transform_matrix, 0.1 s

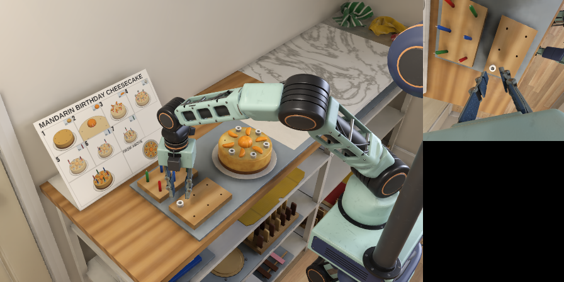R 469 283 102, 0 -1 -100, -82 -57 1, 33. Base. Camera -165 855 1016, 51 -57 -65, -74 -67 1
matrix: 0.568 -0.823 -0.003 0.469 -0.823 -0.568 -0.010 0.283 0.007 0.008 -1.000 0.102; gripper: 0.033
base: 0.000 0.000 0.000

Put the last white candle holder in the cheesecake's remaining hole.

matrix: 0.568 -0.823 0.002 0.469 -0.823 -0.568 -0.002 0.283 0.003 0.000 -1.000 0.074
